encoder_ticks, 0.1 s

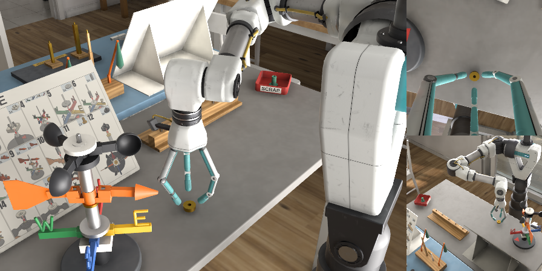R joints 88 31 -105 137 72 -82 -140, 374 -12 783, 0 0 -100, -38 -92 0, 44, tips 0 -28 200, 24 14 200, -24 14 199. Torso joints 298. Base. Camera -72 625 1462, 45 -70 -55, -84 -54 0
3044,2399,853,3601,2871,1115,457,44,0,-28,200,24,14,200,-24,14,199,298,0,0,2048

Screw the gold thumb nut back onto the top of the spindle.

3039,2399,848,3598,2862,1118,456,44,0,-29,199,25,14,200,-24,14,199,298,0,0,2048
